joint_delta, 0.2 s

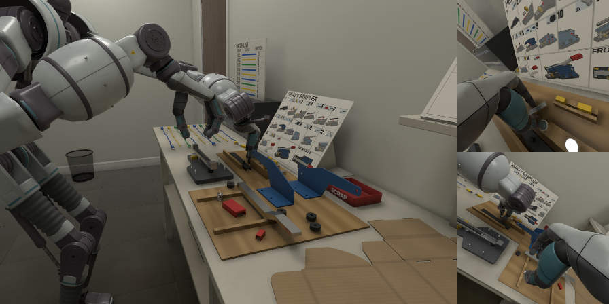R joints 28 61 5 133 58 -82 24, 558 -359 203, 0 0 -100, 98 22 0, 41, tips 21 27 153, 30 88 154, 5 89 154. L joints 98 4 -95 71 47 -107 132, 780 -84 27, 2 4 -100, -43 -90 -4, 11, tips 21 -36 153, 23 -80 155, 8 -54 93. Torso joints 467. Camera 534 -1143 385, 14 95 -30, 99 -14 0

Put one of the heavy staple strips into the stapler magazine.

R502500498499500500500499t500500500i500501500m500500500 L499498497496498500499495t500497501i500506500m500500500
